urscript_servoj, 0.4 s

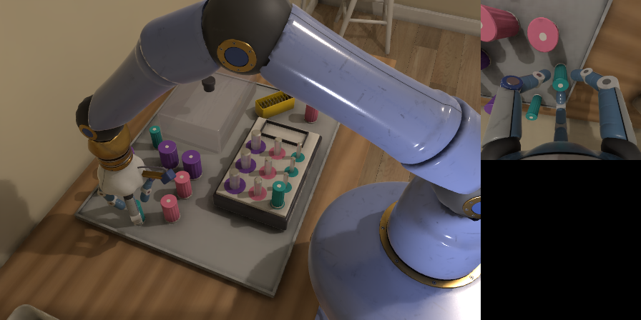R joints -20 54 -7 84 9 42 -73, 579 143 70, 0 0 -100, 13 99 0, 38, tips 0 -27 147, 23 13 146, -23 14 147. Torso joints 568. Base. Camera 144 424 780, 34 -54 -77, -85 -52 -1
servoj([-0.3508, 0.9442, -0.1244, 1.4650, 0.1499, 0.7405, -1.2754])
rq_move(187)
set_thumb([0.000, -0.027, 0.147])
set_index([0.023, 0.013, 0.146])
set_middle([-0.023, 0.014, 0.147])
set_torso([0.568])
set_base([0.000, 0.000, 0.0000])

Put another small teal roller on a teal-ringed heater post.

servoj([-0.3466, 0.9469, -0.1235, 1.4631, 0.1496, 0.7381, -1.2789])
rq_move(204)
set_thumb([0.000, -0.022, 0.147])
set_index([0.019, 0.011, 0.146])
set_middle([-0.019, 0.011, 0.147])
